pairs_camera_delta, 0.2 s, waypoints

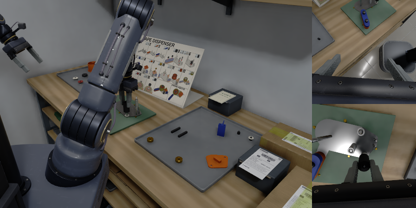R -133 -4 1117, 0 88 47, 80 28 -52, 27. L -549 -176 1130, 57 74 35, -7 47 -88, 110. Base. Camera 607, 0 -88 -47

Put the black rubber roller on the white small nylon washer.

R: position x=+0 y=+10 z=+6 rotation rx=+0.1 ry=-0.1 rz=+0.0 grip=-12 | L: position x=+0 y=+0 z=+0 | base forward=+0 left=+0 turn_left=+0.0
